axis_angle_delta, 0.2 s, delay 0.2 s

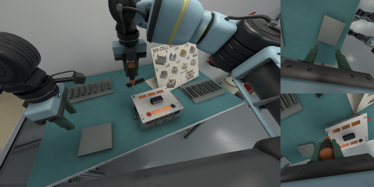R 522 -26 248, 1 0 -100, 7 -100 0, 29. L 371 195 193, -1 0 -100, -98 -21 1, 52. Base. Head -9 47. Camera 184 -12 479, 67 -10 -73, -15 -99 0

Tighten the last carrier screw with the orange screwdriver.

right position: 0.0 -0.2 -0.5; rotation: 0.00 0.00 -1.00 53.6; gripper: 0.0
left position: 0.1 0.0 0.0
base: 0.0 0.0 0.0
